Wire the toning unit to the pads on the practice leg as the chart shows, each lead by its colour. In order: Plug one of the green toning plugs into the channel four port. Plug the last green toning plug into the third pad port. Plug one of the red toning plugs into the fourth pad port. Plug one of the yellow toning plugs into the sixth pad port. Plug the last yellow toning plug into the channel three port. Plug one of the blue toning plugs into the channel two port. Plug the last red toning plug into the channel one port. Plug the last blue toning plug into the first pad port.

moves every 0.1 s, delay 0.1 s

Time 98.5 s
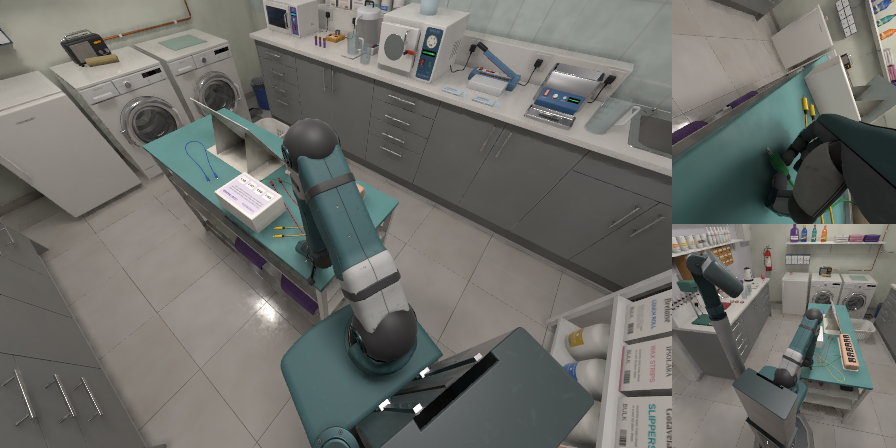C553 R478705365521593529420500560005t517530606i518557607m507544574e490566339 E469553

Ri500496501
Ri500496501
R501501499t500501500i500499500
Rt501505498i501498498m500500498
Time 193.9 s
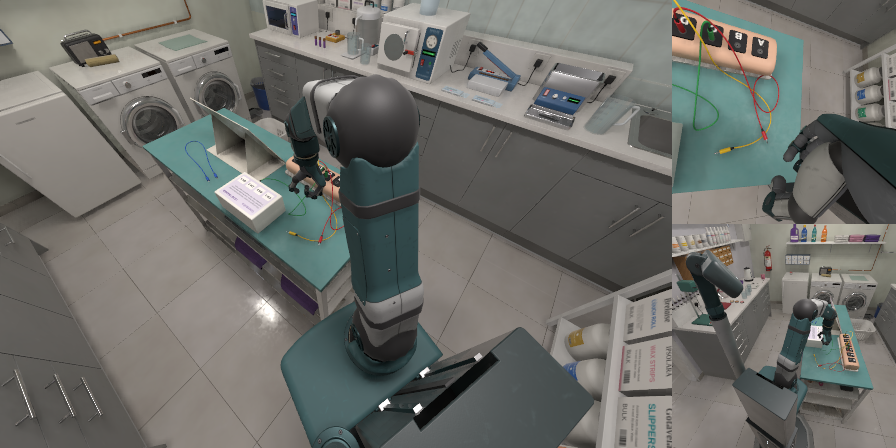C553 R474638379444580481580559511012t517528606i518566608m507543575e510538309 E469553

hold
B500500502
B499500506
B498500514
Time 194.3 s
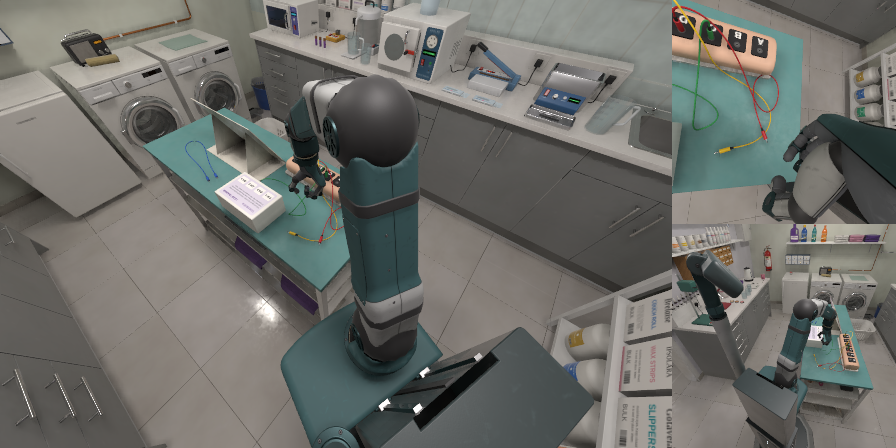C553 R474638379444580481580559511012t517528606i518566608m507543575e510538309 E469553

B496500522
R499500499 B495500529
B494500536
B493500543
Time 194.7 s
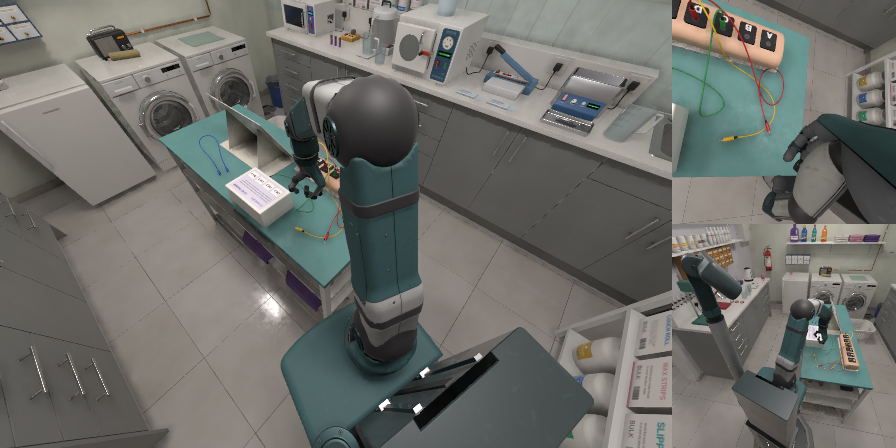C553 R473638379444580481580559512012t517528606i518566608m507543575e510538309 E469553

B492500550
B491500556
B490499561
B488499567
